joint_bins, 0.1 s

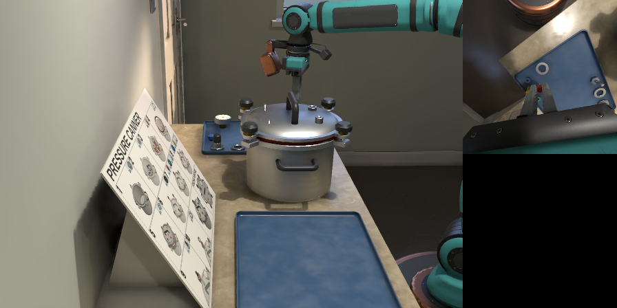R joints 38 -5 103 0 82 -14, 487 -338 984, 0 0 -100, 41 91 0, 11. Camera 820 1115 1439, -9 -91 -40, -100 9 0

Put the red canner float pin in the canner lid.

121 124 128 128 132 135 0
